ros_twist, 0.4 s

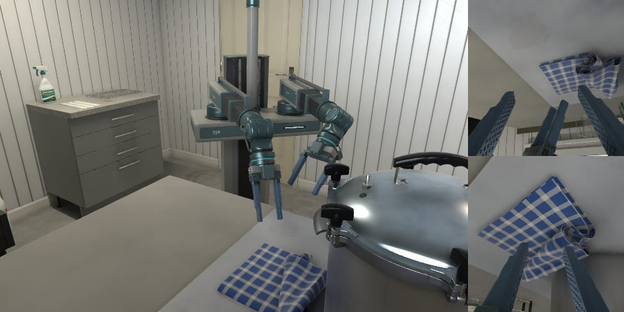R 792 -160 132, 49 0 -87, 1 100 0, 44. L 696 -26 163, 33 -58 -74, 87 49 0, 80. Camera 1536 -403 597, -92 18 -35, 20 98 -1

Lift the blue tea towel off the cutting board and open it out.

right_twist: {linear: {x: -0.001, y: 0.001, z: -0.069}, angular: {x: 0.00, y: -0.01, z: 0.00}}
right_gripper: {position: 0.044}
left_twist: {linear: {x: -0.001, y: 0.002, z: -0.071}, angular: {x: 0.00, y: 0.00, z: 0.00}}
left_gripper: {position: 0.080}
